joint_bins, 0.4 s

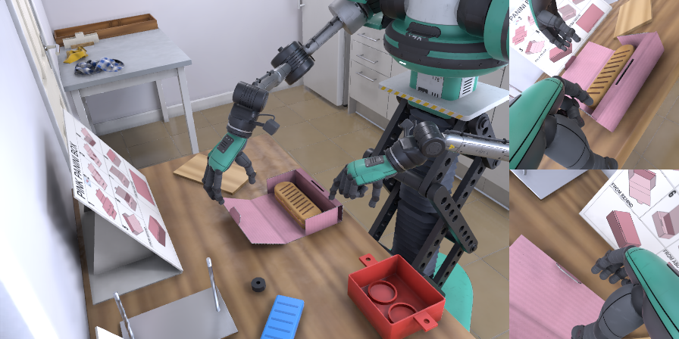R joints 53 18 -51 76 29 -80 42, 585 -82 99, -16 0 -99, 99 -2 -16, 75, tips 15 2 124, 21 92 125, 4 92 125, -13 92 122, -27 91 108. L joints -9 32 -21 129 29 -54 -4, 370 84 64, 17 -14 -97, -75 62 -23, 55, tips 15 1 124, 15 -94 126, 6 -43 74, -10 -40 66, -21 -39 59. Torso joints 357. Base. Camera 959 660 690, -42 -72 -55, -83 54 -8

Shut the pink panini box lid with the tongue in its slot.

121 127 126 113 129 145 116 213 128 127 128 128 129 128 128 129 128 128 129 128 128 129 128 173 103 105 102 117 84 138 146 128 128 128 128 128 128 128 128 128 128 128 128 128 128 128 128 128 128 128
